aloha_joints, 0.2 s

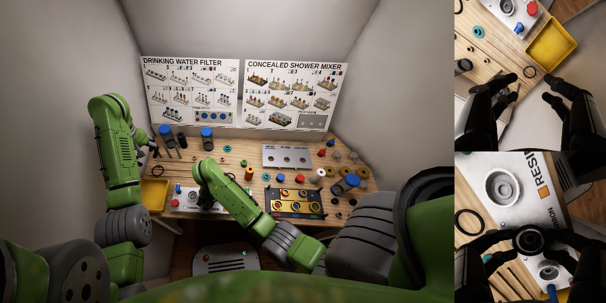R joints -39 -14 33 79 138 122 32, 355 29 41, -1 0 -100, -83 56 1, 43, tips 19 -30 131, 18 29 131, -18 28 130, -18 -29 131. L joints 9 -17 76 55 118 150 49, 484 262 217, 0 0 -100, -49 87 0, 42, tips 18 29 147, 18 -29 147, -18 -29 147, -18 30 147. Torso joints 831. Base. Camera 100 -7 841, 51 -6 -86, -12 -99 0
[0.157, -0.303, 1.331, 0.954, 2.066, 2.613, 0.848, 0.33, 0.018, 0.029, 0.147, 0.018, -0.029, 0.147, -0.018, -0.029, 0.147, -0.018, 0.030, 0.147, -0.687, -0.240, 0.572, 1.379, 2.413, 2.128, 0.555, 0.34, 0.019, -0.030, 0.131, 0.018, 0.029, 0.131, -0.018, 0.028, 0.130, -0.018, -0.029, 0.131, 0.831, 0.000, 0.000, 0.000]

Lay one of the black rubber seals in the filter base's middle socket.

[0.157, -0.303, 1.331, 0.954, 2.066, 2.613, 0.848, 0.34, 0.018, 0.029, 0.147, 0.018, -0.029, 0.147, -0.018, -0.030, 0.147, -0.018, 0.030, 0.147, -0.688, -0.237, 0.567, 1.377, 2.418, 2.119, 0.561, 0.22, 0.018, -0.027, 0.130, 0.018, 0.024, 0.129, -0.018, 0.023, 0.128, -0.018, -0.024, 0.129, 0.831, 0.000, 0.000, 0.000]
